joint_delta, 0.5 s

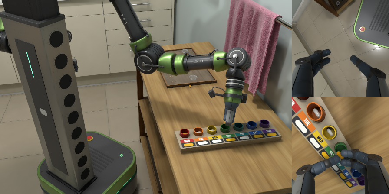R joints 81 21 85 -40 -97 -106, 95 -744 816, 0 0 -100, 95 30 0, 0, tips 0 -9 129, 12 9 131, -12 6 130. L joints 8 -43 123 0 -99 0, 188 236 688, 34 5 -94, -93 -14 -34, 49, tips 0 34 146, 12 -33 147, -12 -33 147. Torso joints 577. Base. Camera -733 -982 1482, 67 49 -55, 58 -81 -3

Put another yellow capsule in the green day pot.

R498498502500499501499t500501500i500498499m500501499 L500500500500500500501t500500500i500500500m500500500 B500500500
